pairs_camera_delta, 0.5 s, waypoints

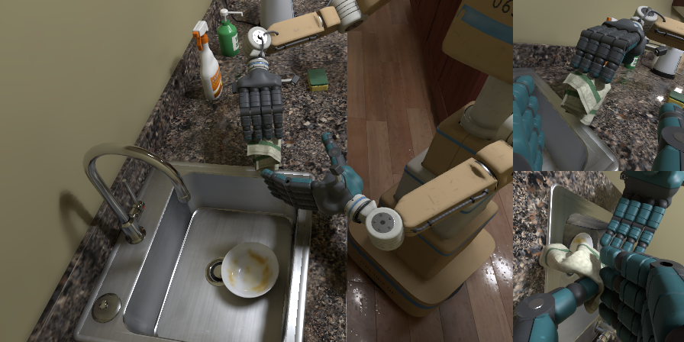R 18 -106 934, 7 98 -16, -5 -16 -99, 0, tips 0 -14 177, 43 12 183, 14 12 183, -14 12 183, -43 12 183. L 116 -20 865, -56 -53 64, 76 -63 15, 156, tips 0 97 180, 43 -93 183, 14 -93 183, -14 -93 183, -43 -93 183. Camera 1650, -8 -64 -77

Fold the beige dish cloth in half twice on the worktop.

R: position x=+3 y=-16 z=+36 thumb thumb_x=+0 thumb_y=+13 thumb_z=-6 index index_x=+0 index_y=-7 index_z=-3 middle middle_x=+0 middle_y=-8 middle_z=-3 ring ring_x=+0 ring_y=-8 ring_z=-3 little little_x=+0 little_y=-7 little_z=-3 | L: position x=+0 y=+0 z=+0
